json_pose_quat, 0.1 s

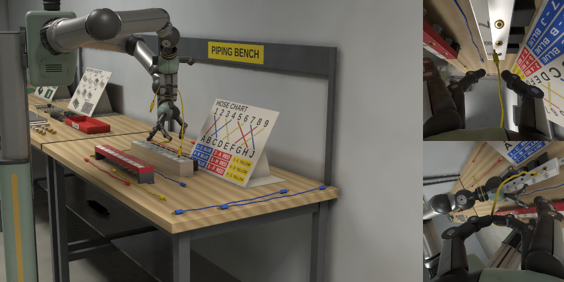R 462 -179 360, 10 66 -74, -11 -74 -67, 0, tips 0 -11 129, 23 78 145, 0 5 131, -23 77 145. L 496 -142 141, 11 -64 -76, 99 17 0, 28, tips 0 24 145, 23 -101 130, 0 -22 147, -23 -101 130. Base. Camera 39 -2374 608, 26 94 -21, 97 -26 0
{"right": {"position": [0.462, -0.179, 0.360], "rotation": [0.357, -0.931, 0.069, -0.026], "gripper": 0.000, "thumb": [0.000, -0.011, 0.129], "index": [0.023, 0.078, 0.145], "middle": [0.000, 0.005, 0.131], "ring": [-0.023, 0.077, 0.145]}, "left": {"position": [0.496, -0.142, 0.141], "rotation": [0.262, 0.605, 0.717, -0.224], "gripper": 0.028, "thumb": [0.000, 0.024, 0.145], "index": [0.023, -0.101, 0.130], "middle": [0.000, -0.022, 0.147], "ring": [-0.023, -0.101, 0.130]}, "base": [0.000, 0.000, 0.000]}

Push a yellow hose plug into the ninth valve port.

{"right": {"thumb": [0.000, -0.007, 0.127], "middle": [0.000, -0.002, 0.127]}, "left": {"gripper": 0.029, "index": [0.023, -0.103, 0.129], "ring": [-0.023, -0.103, 0.129]}}
